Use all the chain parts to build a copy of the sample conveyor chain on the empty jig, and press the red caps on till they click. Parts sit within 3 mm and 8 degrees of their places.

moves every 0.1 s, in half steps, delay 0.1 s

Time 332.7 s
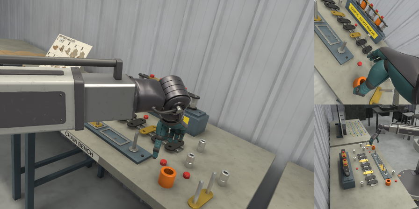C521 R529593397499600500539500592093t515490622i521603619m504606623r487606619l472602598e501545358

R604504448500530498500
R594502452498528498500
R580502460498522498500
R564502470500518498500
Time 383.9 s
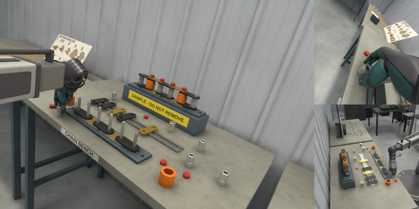C521 R418613468500600500440500580038t515521622i524573623m506573623r491532578l482532570e430561424

Rt500504500i500494500m500495500
Rt500505500i500494500m500495500
Rt500508500m501500500
Rt500505500m500501500
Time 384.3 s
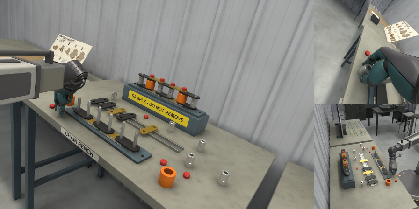C521 R417613468500600500440500580024t515526622i524564623m506565623r491532578l482532570e430562424

Rt500504499i500497500m500497499
Rt501511496i499493498m499492497r500499497l501500498
Rt501515495i498490498m500491497r500499496l502499496
Rr500499496
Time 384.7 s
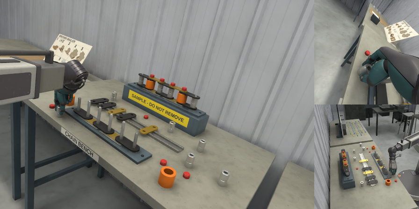C521 R418613468500600500440500580022t515527622i524563623m506564623r491531576l482532569e430562424

Rt501516495i499490498m500492498r500499496l502499496
Rr500499496l501499496
Rt502517494i499491498r500499496l501499496
Rt502518494m500492497r500499496l501499496
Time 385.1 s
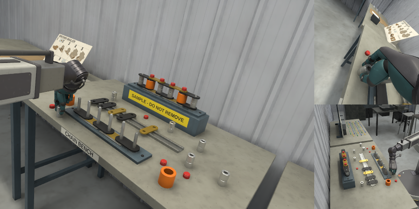C521 R418613468500600500440500580021t515527622i525562623m506564623r492530573l483531564e430562424

R504500502r500499496l501500496
Rt502519494i498491498r500499496
Rr500499496
Rt503520493m499491496r500499496l500501498
Ri498490497r500500496
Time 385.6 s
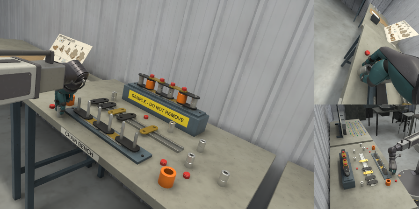C521 R418613468500600500440500580021t515527622i524562623m506563623r492529568l484530558e430562424

Rr500500496
R502484500500510500500t503521492l500500499
R504452502500528500500i498489497r500500497
R510424506500544500500t502522492i498488497m500490496
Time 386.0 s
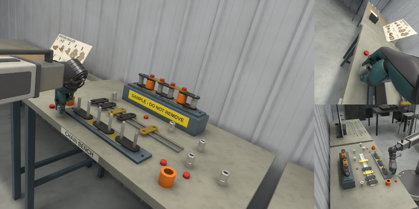C521 R418609468500600500448500585020t516528622i524562623m506564623r492528565l483531556e428558422

R522410516500554500500
R538414528500558500500i497487497
R552426540500558500500
R558444544500556500500
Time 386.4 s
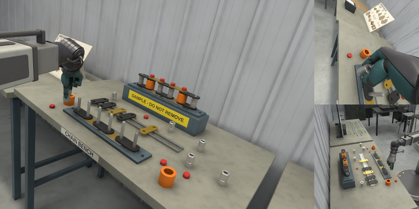C521 R425591474499600500487500599020t516527622i524562623m506564623r492528564l483531556e426544423

R554464542500550498500
R542480532502536498500
R522492516502518498500
hold
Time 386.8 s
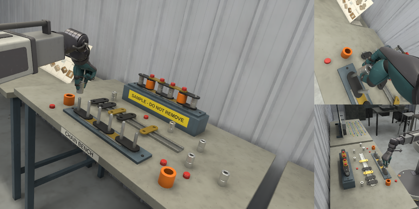C521 R433586480500600500514500599020t515527622i524562623m506564623r492528564l483531556e427539428

hold
R502498500
hold
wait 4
R500520498
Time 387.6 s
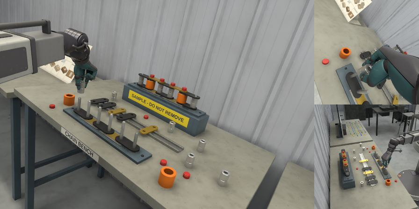C521 R433586480500600500514500599020t515527622i524562623m506564623r492528564l483531556e427539428

R500540498
R500538500
R502528500
R502528500
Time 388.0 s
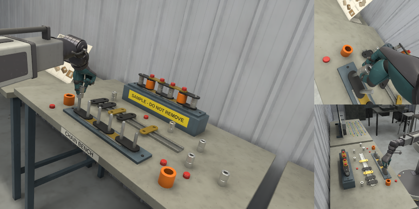C521 R433593480500600500514500599020t515527622i524562623m506563623r492528564l483531556e426546428

R502536500
R502550500
R502556500
R502542498
